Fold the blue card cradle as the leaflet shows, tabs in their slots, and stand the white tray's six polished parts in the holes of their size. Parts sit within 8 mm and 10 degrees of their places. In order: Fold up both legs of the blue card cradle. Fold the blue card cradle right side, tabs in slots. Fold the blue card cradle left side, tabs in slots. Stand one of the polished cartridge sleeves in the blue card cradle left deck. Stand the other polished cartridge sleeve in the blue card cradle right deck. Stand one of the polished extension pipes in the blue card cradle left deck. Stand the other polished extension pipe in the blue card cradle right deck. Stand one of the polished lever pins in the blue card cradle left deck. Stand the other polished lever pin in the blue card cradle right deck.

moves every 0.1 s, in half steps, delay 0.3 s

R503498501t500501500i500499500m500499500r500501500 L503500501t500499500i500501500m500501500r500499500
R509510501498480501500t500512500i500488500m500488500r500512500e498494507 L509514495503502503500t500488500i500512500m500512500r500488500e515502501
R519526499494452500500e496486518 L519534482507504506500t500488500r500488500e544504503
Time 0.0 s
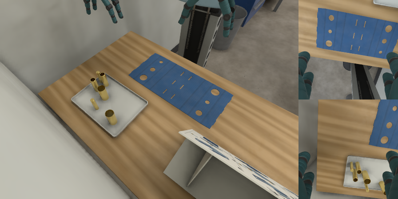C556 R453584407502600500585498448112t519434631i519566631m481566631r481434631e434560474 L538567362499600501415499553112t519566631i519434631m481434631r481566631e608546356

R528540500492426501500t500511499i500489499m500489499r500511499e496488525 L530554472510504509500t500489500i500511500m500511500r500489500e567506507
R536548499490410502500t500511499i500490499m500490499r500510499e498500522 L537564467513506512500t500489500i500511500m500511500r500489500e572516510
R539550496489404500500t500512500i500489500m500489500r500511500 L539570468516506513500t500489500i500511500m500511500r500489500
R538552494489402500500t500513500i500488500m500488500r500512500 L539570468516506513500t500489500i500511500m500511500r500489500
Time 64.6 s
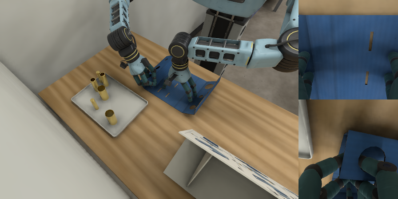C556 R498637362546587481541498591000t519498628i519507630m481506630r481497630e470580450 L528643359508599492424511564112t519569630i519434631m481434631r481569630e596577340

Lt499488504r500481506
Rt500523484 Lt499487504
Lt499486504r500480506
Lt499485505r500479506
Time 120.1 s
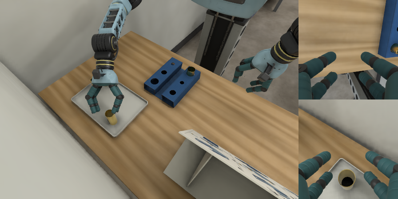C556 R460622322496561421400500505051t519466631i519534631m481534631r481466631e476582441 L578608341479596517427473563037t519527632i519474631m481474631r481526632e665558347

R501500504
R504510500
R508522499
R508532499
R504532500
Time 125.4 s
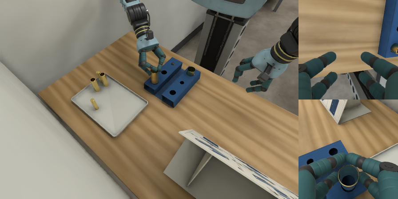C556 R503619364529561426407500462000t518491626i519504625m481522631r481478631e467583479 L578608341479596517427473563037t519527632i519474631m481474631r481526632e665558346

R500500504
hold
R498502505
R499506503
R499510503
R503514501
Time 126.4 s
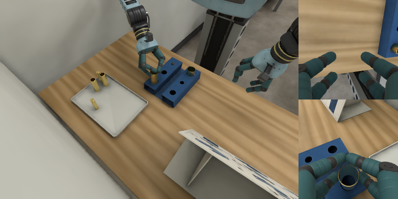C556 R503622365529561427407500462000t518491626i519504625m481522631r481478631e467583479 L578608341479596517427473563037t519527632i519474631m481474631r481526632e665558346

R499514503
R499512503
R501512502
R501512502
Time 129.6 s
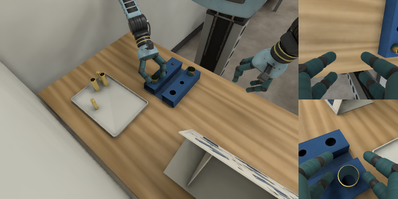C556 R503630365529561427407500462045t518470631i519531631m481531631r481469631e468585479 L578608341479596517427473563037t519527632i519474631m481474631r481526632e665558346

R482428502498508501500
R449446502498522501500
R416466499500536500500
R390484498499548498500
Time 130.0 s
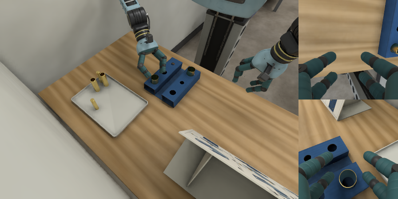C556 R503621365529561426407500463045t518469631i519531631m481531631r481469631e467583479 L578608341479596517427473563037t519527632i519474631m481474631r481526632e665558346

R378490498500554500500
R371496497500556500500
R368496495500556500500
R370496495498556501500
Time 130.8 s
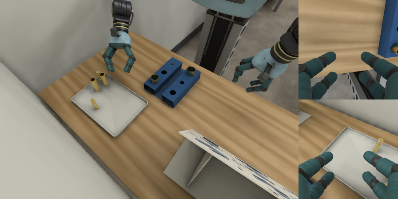C556 R463615363485561422402500520045t518469631i519531631m481531631r481469631e466580482 L578608341479596517427473563037t519527632i519474631m481474631r481526632e665558346

R394512496500550500500
R426538495501536502500
R459552498501520502500
R485542499
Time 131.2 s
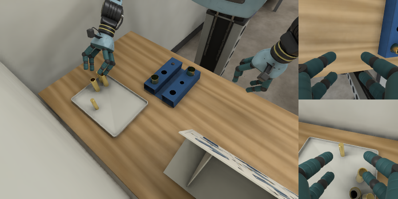C556 R443614362463561430411500546045t518469631i519531631m481531631r481469631e466582478 L578608341479596517427473563037t519527632i519474631m481474631r481526632e665558346

R496522501
hold
hold
hold
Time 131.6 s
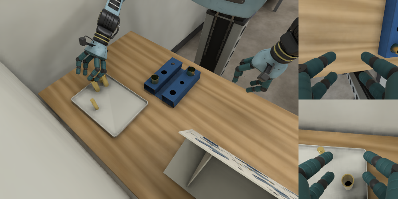C556 R436621361455561435418500557045t518469631i519531631m481531631r481469631e468585474 L578608341479596517427473563037t519527632i519474631m481474631r481526632e665558346

R503510503
R506522504
R506532504
R503534503
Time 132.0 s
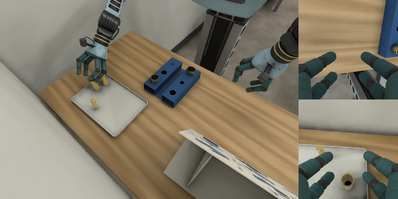C556 R436622361455561435418500557045t518469631i519531631m481531631r481469631e468586474 L578608341479596517427473563037t519527632i519474631m481474631r481526632e665558346

R503524503
R503512501
hold
R501500502
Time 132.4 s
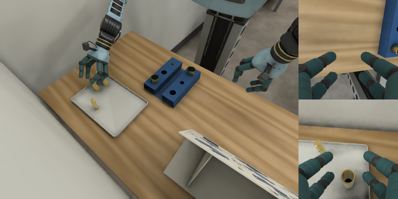C556 R436627361455561435418500557045t518469631i519531631m481531631r481469631e469587474 L578608341479596517427473563037t519527632i519474631m481474631r481526632e665558346

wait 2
Rt500512500i500488500m500488500r500512500
hold
Rt500512500i500487500m500488500r500512500
Ri500494500r500505500
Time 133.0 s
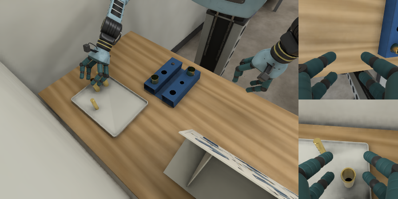C556 R436628361455561435418500557045t518469631i519531631m481531631r481469631e469588474 L578608341479596517427473563037t519527632i519474631m481474631r481526632e665558346

Rt500505500i500494500m500495500r500505500
Rt500501500i500498500m500499500r500501500
R503498501t500506497i500490496m500490496r500511496
R503494501t500512494i500480491m500479491r500522491
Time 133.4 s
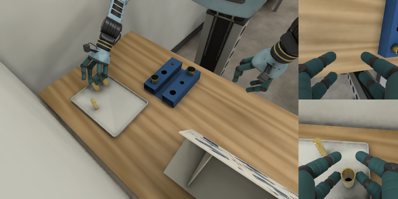C556 R436628361455561435418500557019t518483631i519518631m481519631r481481631e469588474 L578608341479596517427473563037t519527632i519474631m481474631r481526632e665558346

R503478503t500516492i500475486m500473486r500528486
R503454503t500512494i500481489m500472486r500528485
R503430503t500509496i500486492m500473487r500527486
R503414501i500487493m500474487r500526487
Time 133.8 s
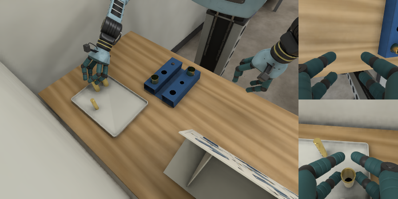C556 R436628361455561435418500557000t518492627i519505627m481517631r481483631e469588474 L578608341479596517427473563037t519527632i519474631m481474631r481526632e665558346

R510406498501498502500t500508496i500488493
R524410495501492502500t500508497i500488493m500475488r500525488
R554430491500482500500t500507497i500488494r500524488
R585452488500472500500i500489494m500476489e492480501
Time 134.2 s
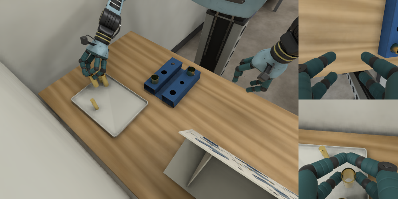C556 R437618362455561435418500557000t518493627i519504626m481517630r481484631e467585475 L578608341479596517427473563037t519527632i519474631m481474631r481526632e665558346

R613476484500464500500t500506497i500490494m500477489r500523489
R627490481500460500500i500491495m500478490r500522490
R635498478499458498500t500505498m500479491r500521491
R637498477499458498500i500492496
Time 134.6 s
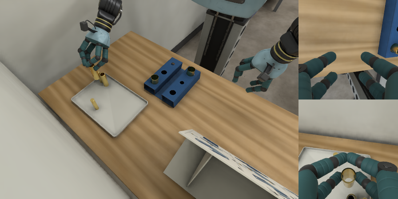C556 R444606360460561431413499550000t518493627i519504627m481517630r481484631e466581475 L578608341480596517427473563037t519527632i519474631m481474631r481526632e665558346

R639498478499458498500
R640498480500458500500t500505498m500480491r500520491
R639498483500456500500t500504498i500493496m500480492
R639500483500456500500m500481492r500519491
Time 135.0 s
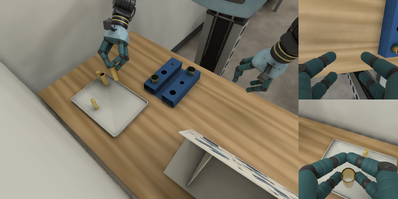C556 R467604356477561424404499529000t518493628i519504627m481517630r481483631e466581473 L578608341480596517427473563037t519527632i519474631m481474631r481526632e665558346

R636502482499456498500r500519491
R633504479501458497500r500519492
R628504478500458500500m500480491r500520491
R623508480500460500500t500505498i500492496m500479491r500521491
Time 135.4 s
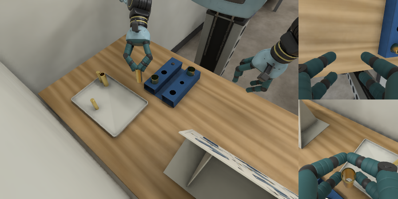C556 R490604353496561421400499504000t518493628i519504627m481517631r481483631e467583468 L578608341480596517427473563037t519527632i519474631m481474631r481526632e665558346

R599520485500468500500
R571536491499476498500
R539550496
R517556500
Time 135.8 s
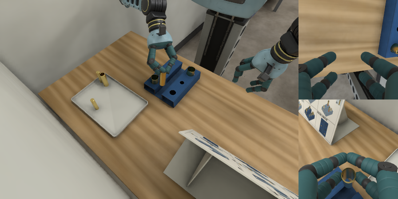C556 R513605350515561422402499480000t518493628i519504627m481517630r481483631e470585459 L578608341480596517427473563037t519527632i519474631m481474631r481526632e665558346

R503542503500498500500r500520491
Rm500480491
R500506504
hold
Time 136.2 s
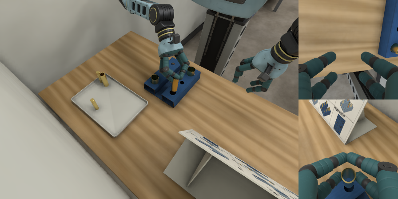C556 R523613348523561424405499470000t518493628i519504627m481517630r481483631e472589456 L579608341479596517427473563037t519527632i519474631m481474631r481526632e665558346

hold
hold
hold
hold
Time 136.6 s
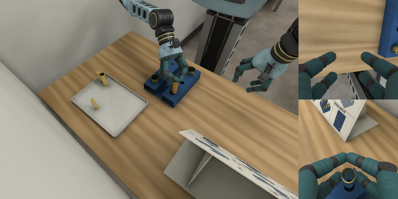C556 R523616348523561424405499470000t518493628i519504627m481517630r481483630e473590457 L578608341479596517427473563037t519527632i519474631m481474631r481526632e665558346

R499498503
hold
hold
R496506506
R495514508
R495514508
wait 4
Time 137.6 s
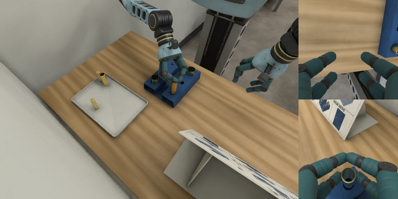C556 R522618349523561424405499470000t518493628i519504627m481517630r481483630e473590458 L578608341479596517427473563037t519527632i519474631m481474631r481526632e665558346

R501500504
hold
R500502506
R500506504
R500510504
R499512503
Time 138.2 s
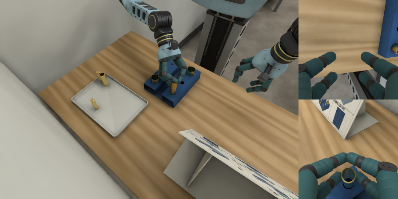C556 R522618349523561424405499470000t518493628i519504627m481517630r481483630e473591458 L578608341479596517427473563037t519527632i519474631m481474631r481526632e665558346

R499512503
R499498503
hold
R498496501
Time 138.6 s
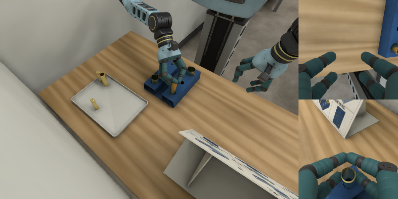C556 R522619349524561424405499470000t518493628i519504627m481517630r481483631e473591459 L579608341479596517427473563037t519527632i519474631m481474631r481526632e665558346

hold
hold
hold
Rm500480492r500521491
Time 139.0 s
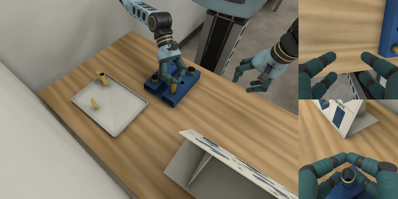C556 R522619349523561424405499470000t518493628i519504627m481517630r481483631e473591458 L578608341479596517427473563037t519527632i519474631m481474631r481526632e665558346

R501498502m500479492
Rm500479491
hold
R501500504m500480491
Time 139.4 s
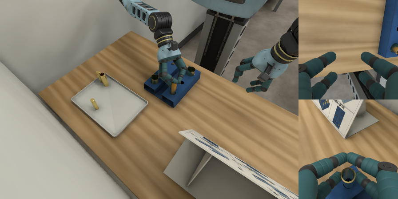C556 R522619349523561424405499470000t518493628i519504627m481517630r481483631e473591458 L578608341479596517427473563037t519527632i519474631m481474631r481526632e665558346

R501504504r500520491
R501508502i500493496
R501512502t500504498
R499498503
hold
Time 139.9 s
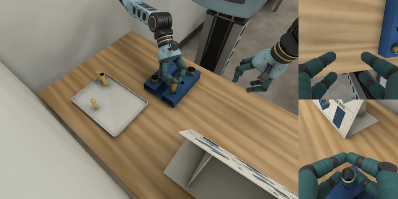C556 R522619349523561424405499470000t518493628i519504627m481517631r481483631e473591458 L578608341479596517427473563037t519527632i519474631m481474631r481526632e665558346

hold
hold
hold
hold
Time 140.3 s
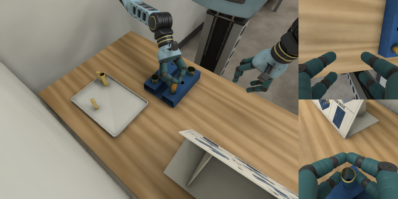C556 R522619349523561424405499470000t518492628i519504627m481517630r481483631e473591458 L579608341479596517427473563037t519527632i519474631m481474631r481526632e665558346

Rt500506497i500491495m500479490r500522490
R501498504
R502498506m500478490
Ri500490495r500523490
R502502506
R501506504
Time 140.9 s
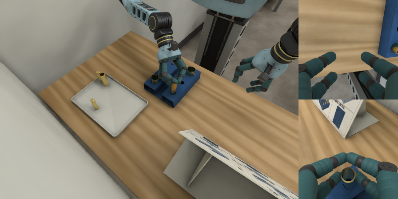C556 R522619349523561424405499470000t518493627i519504626m481517630r481483630e473591458 L578608341479596517427473563037t519527632i519474631m481474631r481526632e665558346

R501510504
R501498502
hold
R499498503
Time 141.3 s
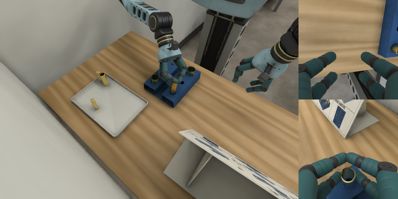C556 R522619350523561424405499470000t518493627i519504627m481517630r481483631e473591459 L578608341479596517427473563037t519527632i519474631m481474631r481526632e665558346

hold
hold
hold
R501494504
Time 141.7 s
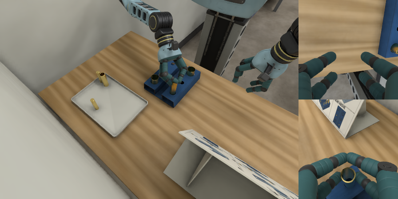C556 R522619350523561424405499470000t518493627i519504627m481517630r481483631e473591459 L578608341479596517427473563037t519527632i519474631m481474631r481526632e665558346

R501488502
R502484499
R502484495
R503488497r500522490
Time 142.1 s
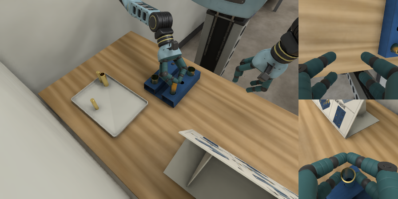C556 R522619350523561424405499470000t518493627i519504627m481517630r481483631e473591459 L579608341479596517427473563037t519527632i519474631m481474631r481526632e665558346

hold
hold
hold
R499504503
